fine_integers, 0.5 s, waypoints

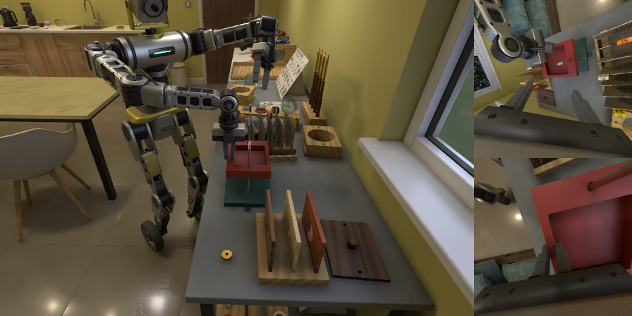R 541 -24 142, -1 1 -100, 71 71 0, 13. L 519 150 366, 32 -48 -82, -20 81 -56, 75. Base. Camera 1138 -548 653, -61 57 -55, 69 73 0
54066,-2356,14172,-12023,-28915,-49,1259,51852,14974,36623,-4234,27415,-8010,7500,0,0,0

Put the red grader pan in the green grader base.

54027,-2332,5594,-12042,-28955,-158,0,51827,14990,36592,-4236,27420,-8004,7500,-1,0,2
